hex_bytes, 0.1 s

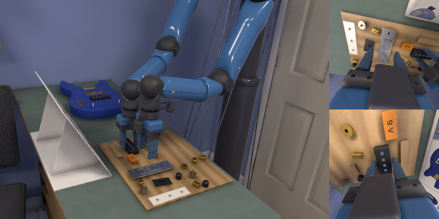R -90 616 1075, 0 100 0, -86 0 -51, 45. L -17 542 909, 0 100 0, -51 -1 86, 59. Base. Camera 652, 3 40 92, 100 -7 0

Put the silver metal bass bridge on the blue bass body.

800800800800800800BDC8008008008008008005FD800800800
